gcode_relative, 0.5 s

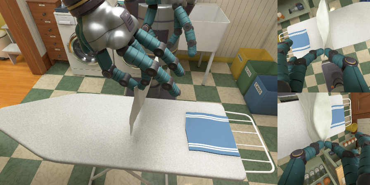R 832 -63 1195, -2 43 -90, 25 88 41, 0, tips 0 -13 232, 37 125 232, 0 12 235, -37 124 232. L 605 10 1194, 44 -3 -90, -28 -95 -10, 0, tips 0 15 232, 37 -124 232, 0 -10 235, -37 -124 232. Camera 1220 -24 1534, -71 -6 -70, -9 100 1

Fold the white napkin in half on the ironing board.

T1 G91 G1 X-2.3 Y-27.3 Z-29.5 A-1.5 B0.5 C6.7 S0.0
T2 G91 G1 X-10.6 Y-55.4 Z-29.9 A-0.6 B0.4 C6.9 S0.0
